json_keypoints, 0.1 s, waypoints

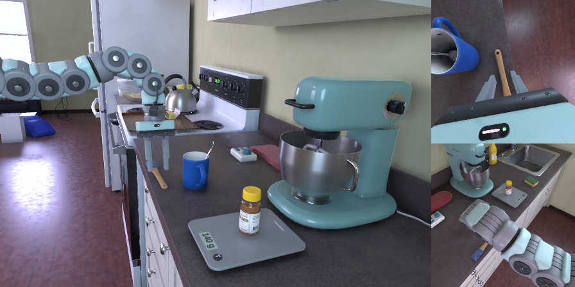R 749 -36 42, 1 -25 -97, -100 -7 0, 40. Base. Camera 607 -892 406, 34 89 -31, 94 -35 5
{"arm": {"points": [746.9, -6.2, 158.0, 778.3, -33.7, 41.6, 718.9, -37.8, 41.8]}, "base": [0.0, 0.0, 0.000]}

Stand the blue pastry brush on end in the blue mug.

{"arm": {"points": [745.8, -6.0, 156.0, 778.0, -32.6, 39.6, 718.6, -36.9, 39.4]}, "base": [0.2, -0.1, 0.000]}
